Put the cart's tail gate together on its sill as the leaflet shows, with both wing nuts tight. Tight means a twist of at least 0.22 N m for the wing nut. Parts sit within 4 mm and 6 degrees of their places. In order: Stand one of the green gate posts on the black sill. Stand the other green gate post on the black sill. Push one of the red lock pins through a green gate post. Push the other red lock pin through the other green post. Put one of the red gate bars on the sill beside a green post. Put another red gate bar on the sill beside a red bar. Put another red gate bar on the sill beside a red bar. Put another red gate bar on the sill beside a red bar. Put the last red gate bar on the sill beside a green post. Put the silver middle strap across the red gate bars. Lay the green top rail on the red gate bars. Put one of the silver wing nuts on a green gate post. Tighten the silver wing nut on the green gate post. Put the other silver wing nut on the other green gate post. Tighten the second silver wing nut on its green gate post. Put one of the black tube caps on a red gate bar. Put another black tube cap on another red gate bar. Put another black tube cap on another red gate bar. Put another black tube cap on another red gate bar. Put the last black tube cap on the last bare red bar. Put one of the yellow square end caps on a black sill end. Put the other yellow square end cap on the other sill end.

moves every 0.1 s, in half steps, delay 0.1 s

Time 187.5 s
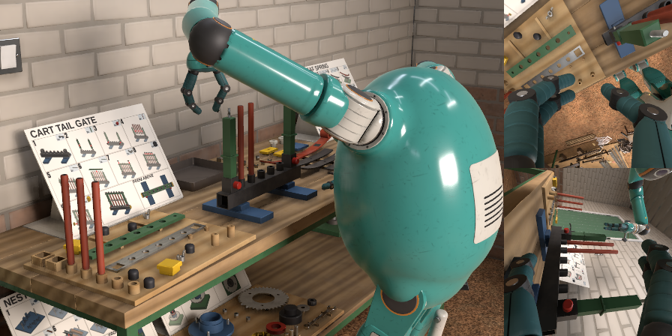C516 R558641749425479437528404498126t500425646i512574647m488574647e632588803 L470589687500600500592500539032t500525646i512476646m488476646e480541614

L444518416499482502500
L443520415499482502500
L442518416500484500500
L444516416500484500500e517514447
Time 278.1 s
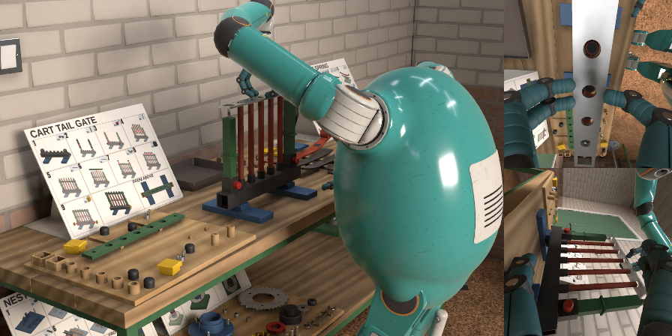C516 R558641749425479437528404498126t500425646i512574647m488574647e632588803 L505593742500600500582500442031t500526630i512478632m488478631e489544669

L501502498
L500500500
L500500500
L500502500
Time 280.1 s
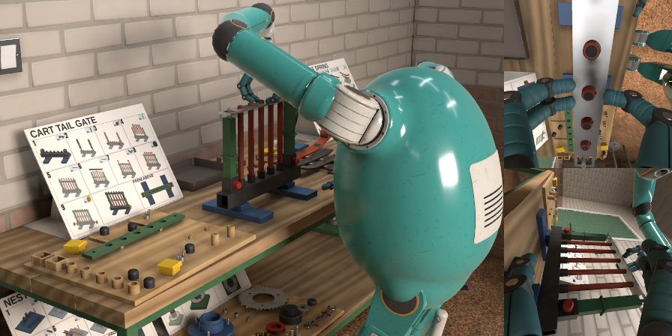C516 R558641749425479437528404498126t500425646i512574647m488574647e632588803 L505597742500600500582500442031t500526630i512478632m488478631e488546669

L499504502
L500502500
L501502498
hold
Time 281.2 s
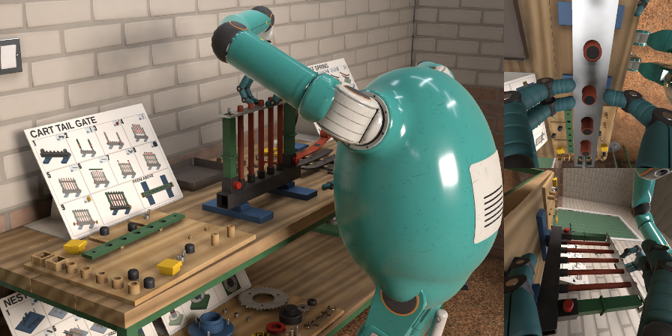C516 R558641749425479437528404498126t500425646i512574647m488574647e632588803 L505599742500600500582500442031t500526630i512478632m488478631e488547670

L500502500
L501502498
L501502498
L500502500
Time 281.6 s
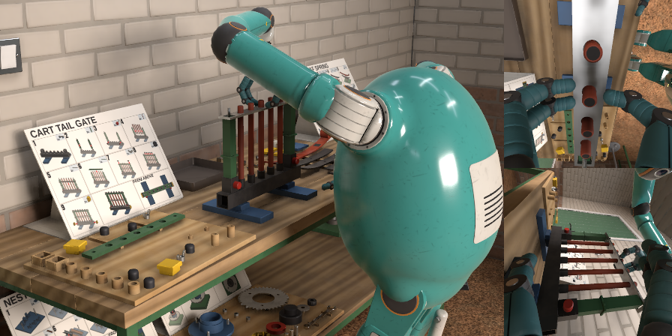C516 R558641749425479437528404498126t500425646i512574647m488574647e632588803 L505600742500600500582500442031t500526630i512478632m488478631e488548670

L500502500
L500502500
L501502498
L500502497
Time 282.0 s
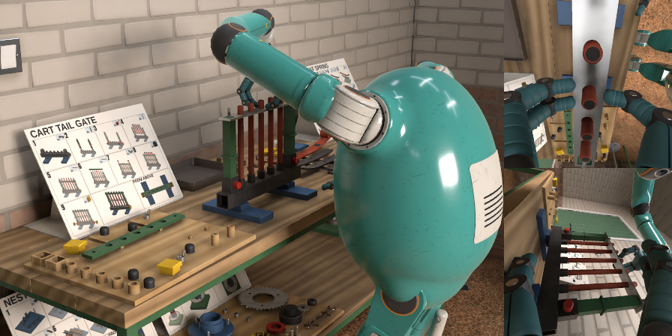C516 R558641749425479437528404498126t500425646i512574647m488574647e632588803 L505601742500600500582500442031t500526630i512478632m488478631e488548670

L498502499
L500504500i500509495
L500506500
L500508500
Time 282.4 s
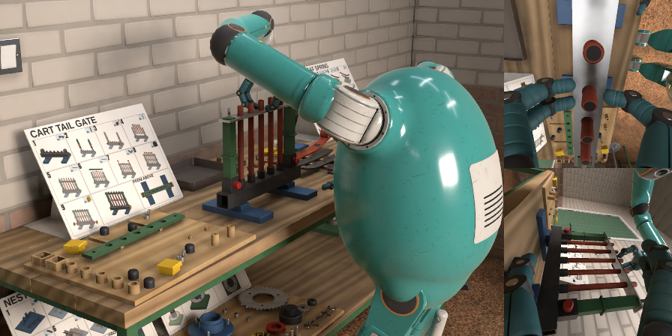C516 R558641749425479437528404498126t500425646i512574647m488574647e632588803 L505602742500600500582500442031t500526630i512478632m488478631e487549669

L503508500
L503510500
L502512501
L500512500
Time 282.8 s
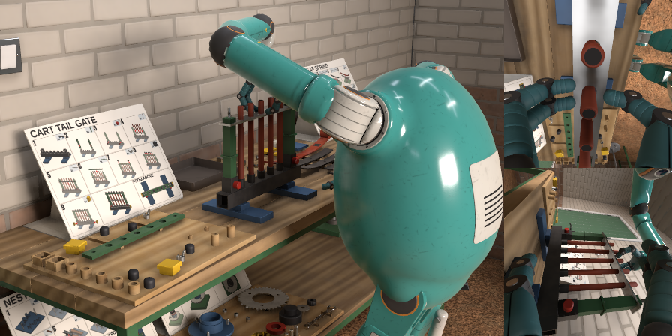C516 R558641749425479437528404498126t500425646i512574647m488574647e632588803 L505604742500600500582500442031t500526630i512478632m488478631e487550669

L500510500
L500508500
L500508500
L500510500e498498499
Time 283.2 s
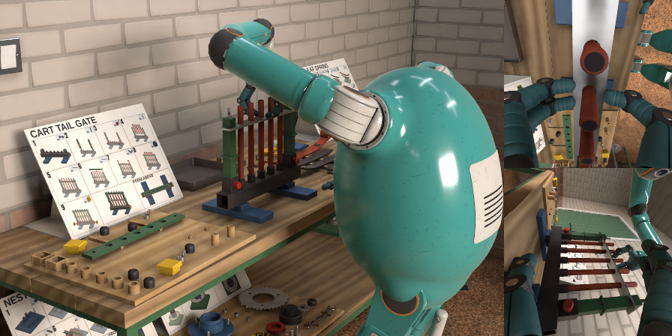C516 R558641749425479437528404498126t500425646i512574647m488574647e632588803 L505607742500600500582500442031t500526630i512478632m488478631e486551670

L500510500
L500508500
L500506500
L500510497
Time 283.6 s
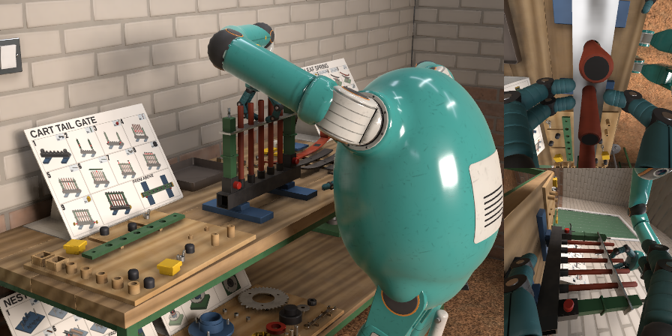C516 R558641749425479437528404498126t500425646i512574647m488574647e632588803 L505610742500600500582500442031t500526630i512478632m488478631e486551670

L501510498
L500508500
L500508500
L500508500
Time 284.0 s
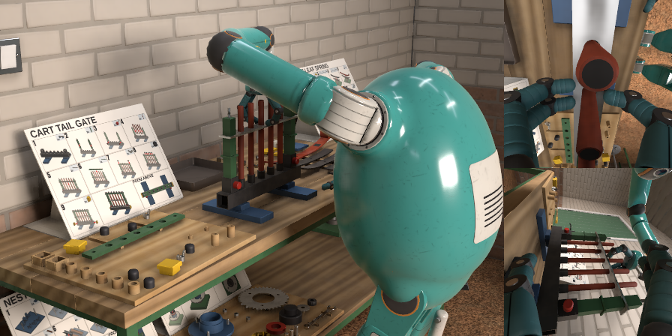C516 R558641749425479437528404498126t500425646i512574647m488574647e632588803 L505612742500600500582500442031t500526630i512478632m488478631e485553670

L501506498
L501504498
L500500500
hold
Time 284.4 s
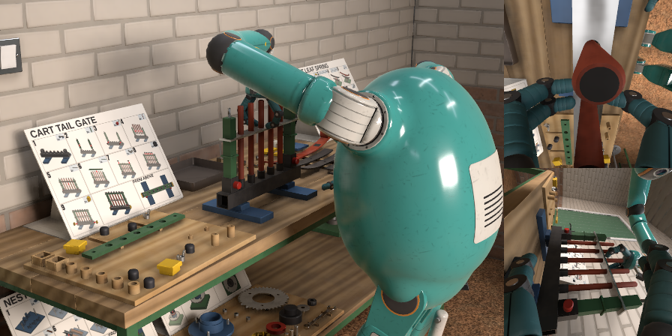C516 R558641749425479437528404498126t500425646i512574647m488574647e632588803 L505614742500600500582500442031t500526630i512478632m488478631e485554670

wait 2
L500498500
L500500500
L500502500
L503500500
hold
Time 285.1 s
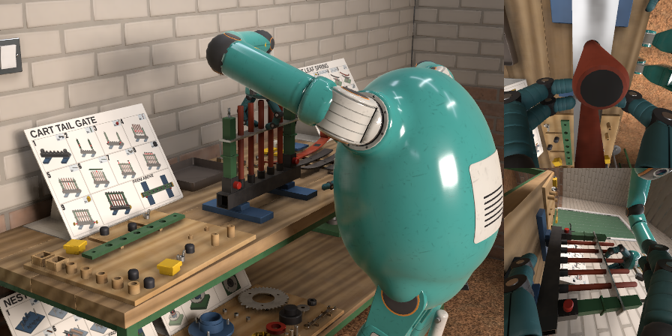C516 R558641749425479437528404498126t500425646i512574647m488574647e632588803 L505615742500600500582500442031t500526630i512478632m488478631e485554670

L501498498
hold
L500498500
L500500500t500492496i500507496m500507497
Lt500497499i500503499m500502499
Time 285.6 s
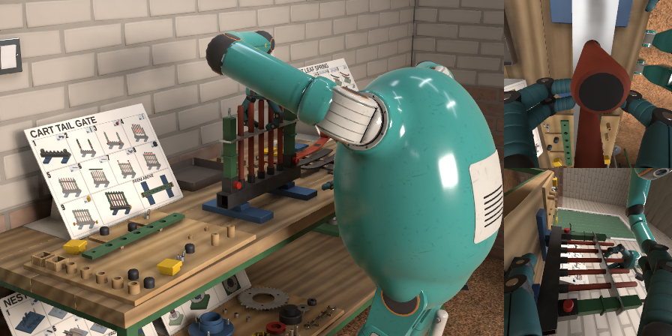C516 R558641749425479437528404498126t500425646i512574647m488574647e632588803 L505615742500600500582500442031t500526630i512478632m488478631e485554670

Lt500501500i500499500m500499500
Lt500502500i500498500m500498500
L500498500t500507500i500492500m500493500
Lt500507500i500490500m500491500
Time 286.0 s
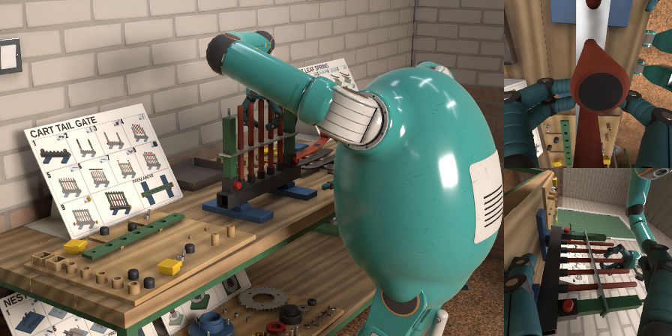C516 R558641749425479437528404498126t500425646i512574647m488574647e632588803 L505615742500600501582500442031t500526630i512478631m488478631e485554670

Lt500505500
Lt500502500i500496499
hold
hold
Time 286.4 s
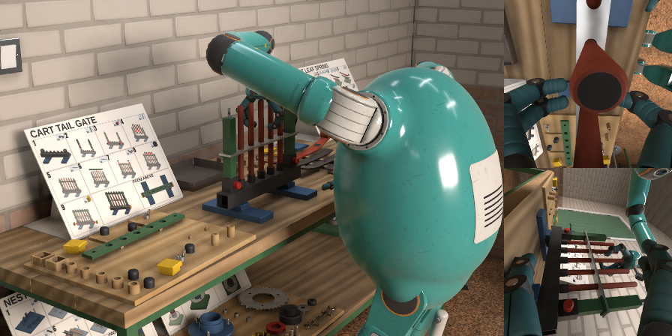C516 R558641749425479437528404498126t500425646i512574647m488574647e632588803 L505615742500600500582500442046t500533630i512469631m488469631e485554670

L500492500m500500499
L500484500
L498472499
L498460499m500499500
L498448499
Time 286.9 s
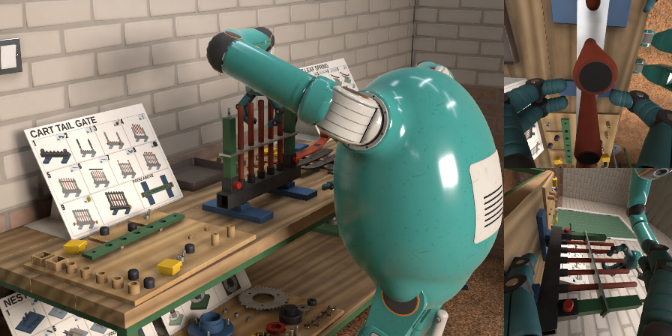C516 R558641749425479437528404498126t500425646i512574647m488574647e632588803 L505611742500600500582500442046t500533630i512469631m488469630e485553670

L501440498
L501438498
L498438499
L492446491e509472489
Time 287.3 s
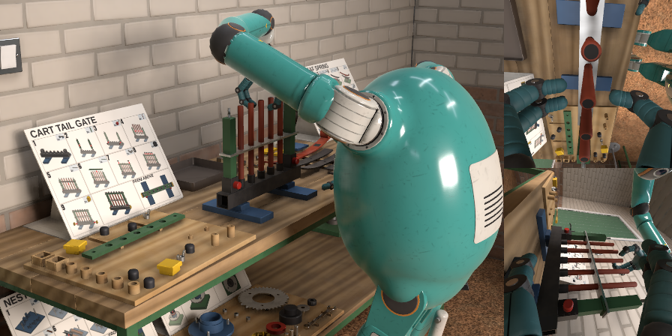C516 R558641749425479437528404498126t500425646i512574647m488574647e632588803 L505599742500600501582500442047t500533630i512469631m488469630e487547669

L486454479
L475466467
L463476454
L450490441
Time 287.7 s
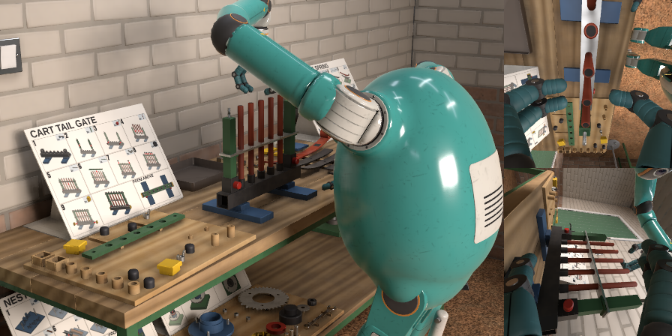C516 R558641749425479437528404498126t500425646i512574647m488574647e632588803 L502589737500600501582500442047t500533630i512469631m488469630e487542665

L440498431500498500500
L433500424e469504421
L431500423
L437498423
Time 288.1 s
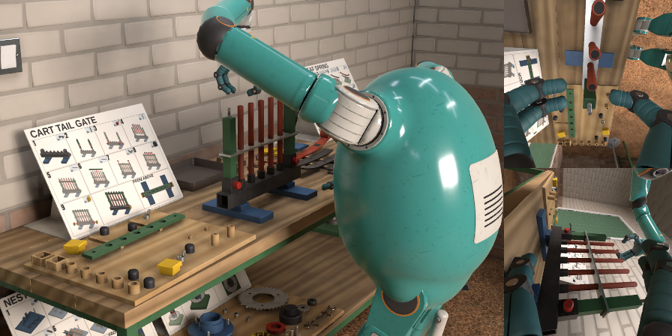C516 R558641749425479437528404498126t500425646i512574647m488574647e632588803 L489588723500600501582501443047t500533630i512469631m488469630e480543649

L439500422498498499500
L441498426
L439506430e492508434
L435520437
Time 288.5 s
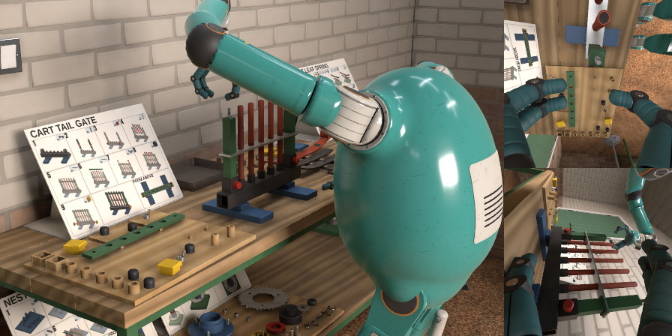C516 R558641749425479437528404498126t500425646i512574647m488574647e632588803 L476587706500600501583500444047t500533630i512469631m488469630e476546633

L435532444
L437548451
L439562458499498502500
L440572459
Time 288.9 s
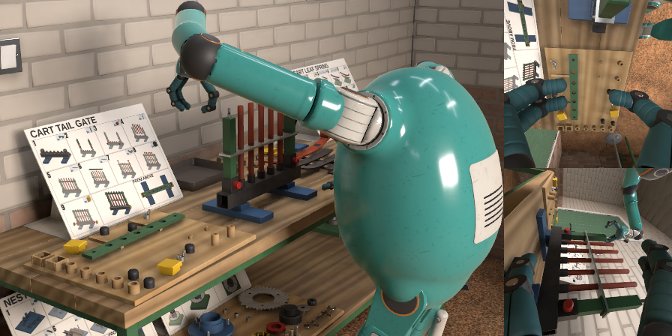C516 R558641749425479437528404498126t500425646i512574647m488574647e632588803 L462594693501600501583500444047t500533630i512469631m488469630e474550621

L442572463
L444570465e496526473
L444568465
L441568462
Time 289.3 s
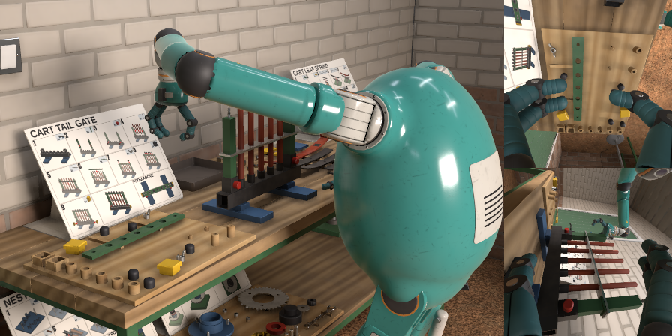C516 R558641749425479437528404498126t500425646i512574647m488574647e632588803 L449610685500600500583500444047t500533630i512469631m488469631e473557614

L441570462
L448570463
L458572466
L465574467
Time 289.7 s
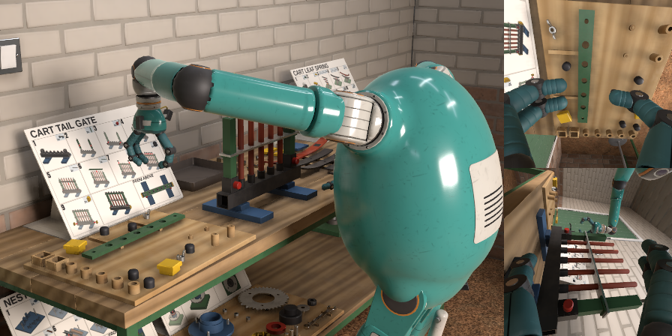C516 R558641749425479437528404498126t500425646i512574647m488574647e632588803 L437625677500600500583500444047t500533630i512469631m488469631e472564611

L469574465
L477570471e498522490
L481564479
L489556488
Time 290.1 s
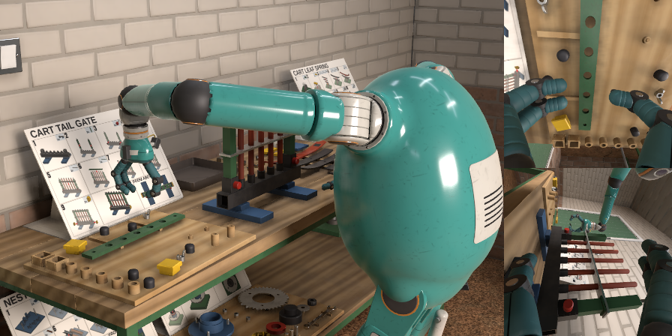C516 R558641749425479437528404498126t500425646i512574647m488574647e632588803 L430641670500600500583500444047t500533630i512469631m488469631e471570608

L495546493
L498538496
L500530500
L500520500
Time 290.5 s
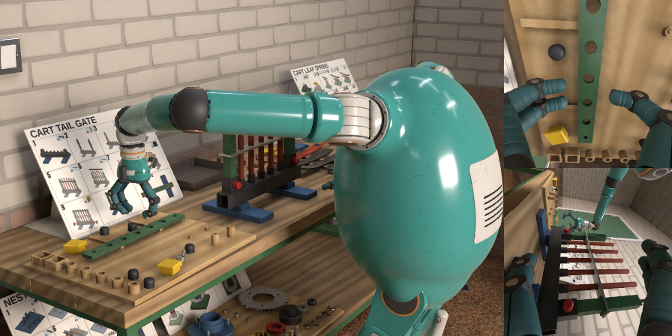C516 R558641749425479437528404498126t500425646i512574647m488574647e632588803 L428652668500600500583500444047t500533630i512469631m488469631e470575608

L498512499
hold
hold
hold
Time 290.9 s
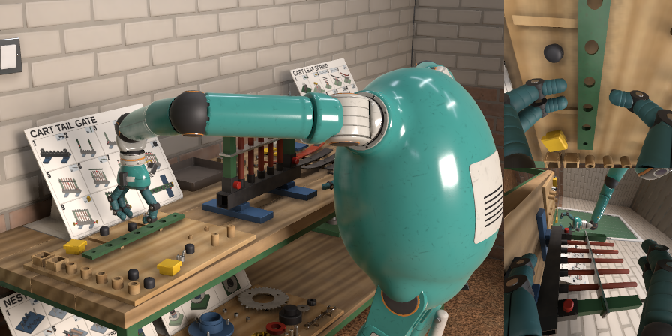C516 R558641749425479437528404498126t500425646i512574647m488574647e632588803 L428655668500600500583500444047t500533630i512469631m488469631e470576609

L500502500
L501506498
L501508498
L498510499
L497510497
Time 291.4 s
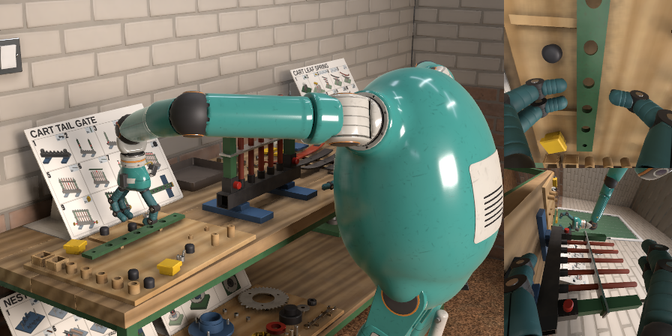C516 R558641749425479437528404498126t500425646i512574647m488574647e632588803 L428656667500600500583500444047t500533630i512469631m488469631e470576609

L498510496
L500510497
L500512500
L500512500
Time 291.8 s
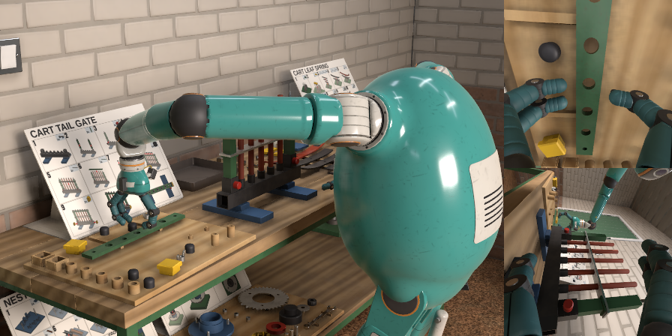C516 R558641749425479437528404498126t500425646i512574647m488574647e632588803 L428658667500600500583500444047t500533630i512469631m488469631e470577609

L501512498
L501512498
L500512500
L500512500
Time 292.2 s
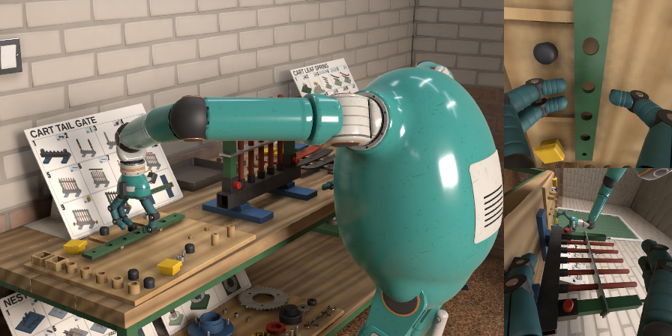C516 R558641749425479437528404498126t500425646i512574647m488574647e632588803 L428661667500600500583500444047t500533630i512469631m488469631e470579609

L500510500
L500510500
L500510500
L500512500
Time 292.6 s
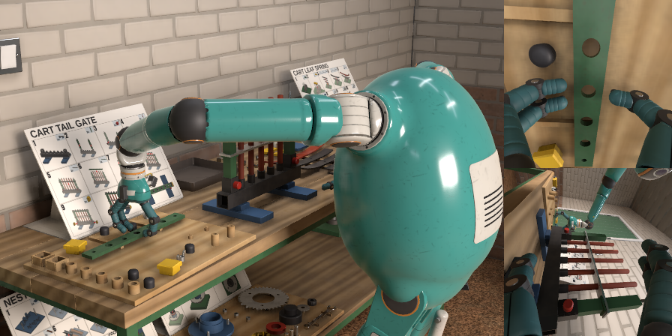C516 R558641749425479437528404498126t500425646i512574647m488574647e632588803 L428663667500600500583500444047t500533630i512469631m488469631e469580609

L499510502
L499506502
L500502500
hold
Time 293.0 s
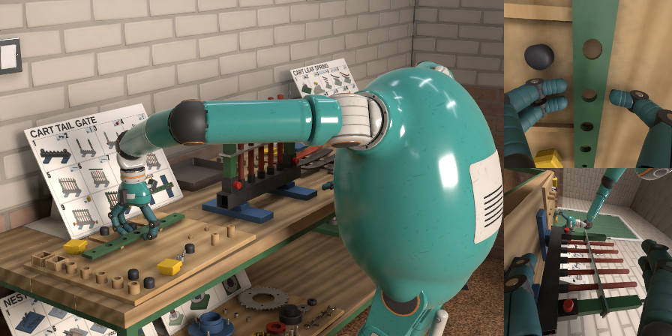C516 R558641749425479437528404498126t500425646i512574647m488574647e632588803 L428665667500600500583500444047t500533630i512469631m488469631e469581610

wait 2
Lt500496500i500505500m500505500
hold
Lt500496500i500505500m500505500
Lt500495500i500505500m500505500
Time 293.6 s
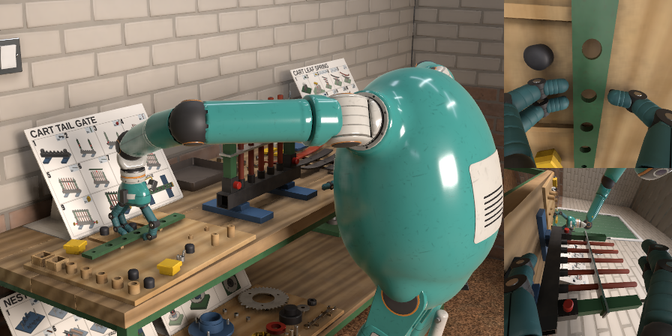C516 R558641749425479437528404498126t500425646i512574647m488574647e632588803 L428665667500600500583500444041t500530630i512472631m488472630e469581610

Li500505500m500505500
Lt500496500i500505500m500505500
Lt500497500i500505500m500505500
Lt500499498i500502499m500502499
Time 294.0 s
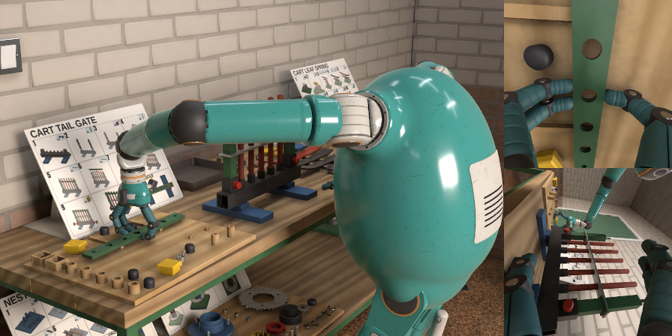C516 R558641749425479437528404498126t500425646i512574647m488574647e632588803 L428665667500600500583500444031t500526630i512477631m488477631e469581610

Lt500492495i500508496m500507496
Lt500485491i500513493m500513493
Lt500483491i500515493m500514493
Lt500482491i500516493m500515493
Lm500515494
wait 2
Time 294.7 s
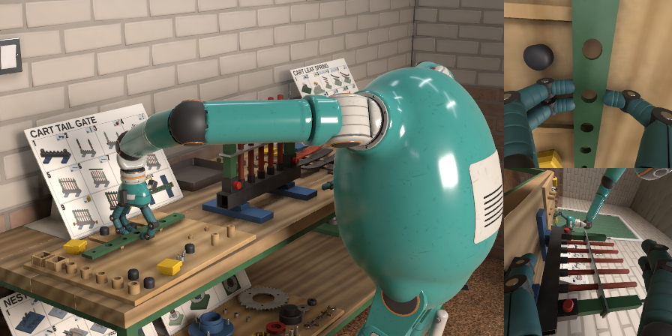C516 R558641749425479437528404498126t500425646i512574647m488574647e632588803 L428665667500600500583500444028t500524629i512479630m488479630e469581610

hold
L500496500
L502492501
L500490500
L500488500
L500486500
L500486500
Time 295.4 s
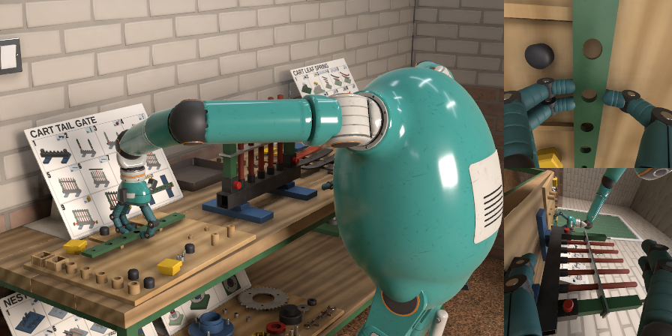C516 R557641749425479437528404498126t500425646i512574647m488574647e632588803 L428664667500600500583500444028t500524629i512479630m488479630e469580610

L500484500
L503476500
L502470501
L500468500
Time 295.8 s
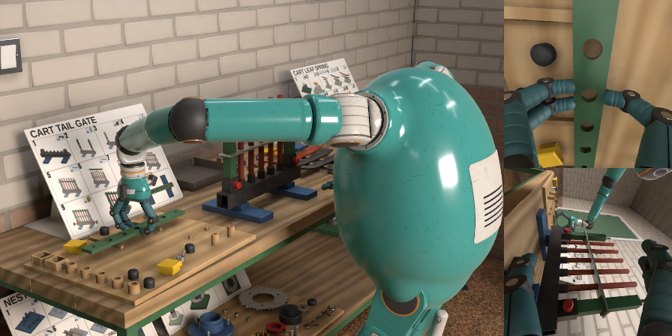C516 R557641749425479437528404498126t500425646i512574647m488574647e632588803 L428661667500600500583500444028t500524629i512479630m488479630e470579609

L502470501
L502468501e503482500
L500468500
L498466499
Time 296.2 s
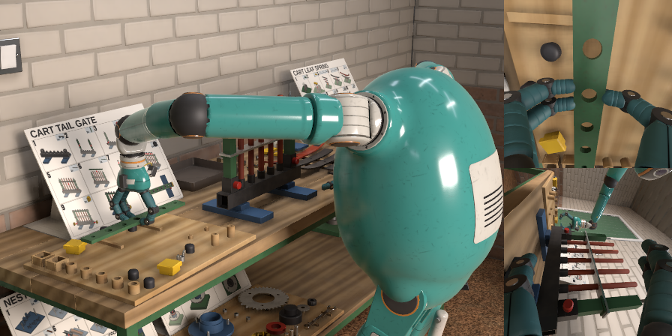C516 R557641749425479437528404498126t500425646i512574647m488574647e632588803 L428655667500600500583500444028t500524629i512479630m488479630e470576608

L501476498
L499480502
hold
hold
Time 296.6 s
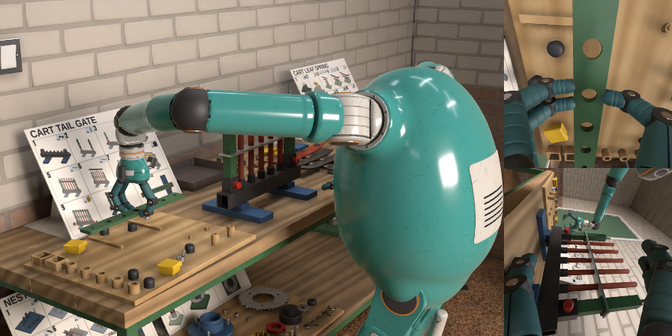C516 R558641749425479437528404498126t500425646i512574647m488574647e632588803 L428650667500600500583500444028t500524629i512479630m488479630e471574608

hold
hold
L503492500
L504486501
L506474502
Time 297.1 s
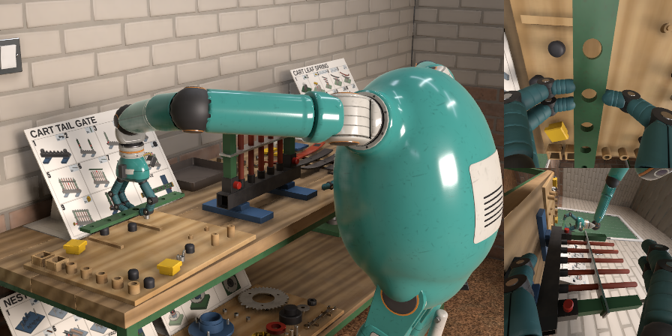C516 R557641749425479437528404498126t500425646i512574647m488574647e632588803 L428649667500600500583500444028t500524629i512479630m488479630e471574608

L507466501
L508456499
L508448499
L508440499
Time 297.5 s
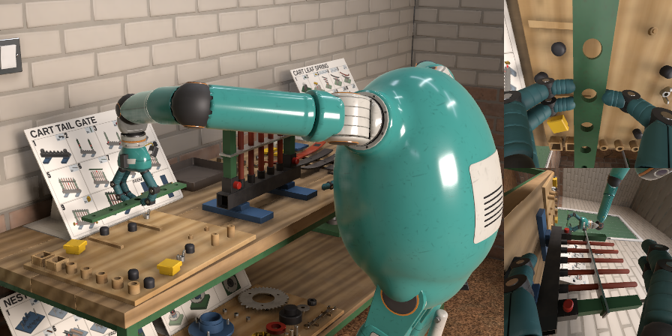C516 R557641749425479437528404498126t500425646i512574647m488574647e632588803 L430642667500600500583500444028t500524629i512479630m488479630e471571606

L511438499500502500500
L513436497
L511434496
L511434499e508472496
